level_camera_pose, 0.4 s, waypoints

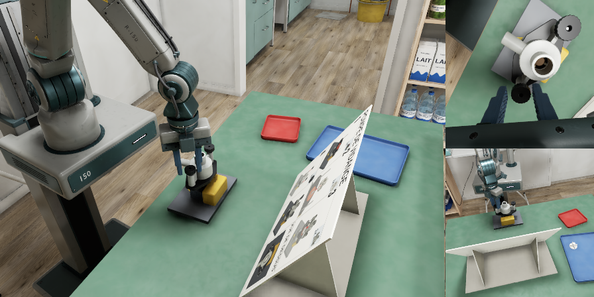R -104 538 670, 0 100 0, 98 0 20, 35. Camera 674, -3 59 81, 100 4 0
R474634418500600500598500520035

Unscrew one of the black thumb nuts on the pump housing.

R474635417500600500579500439035
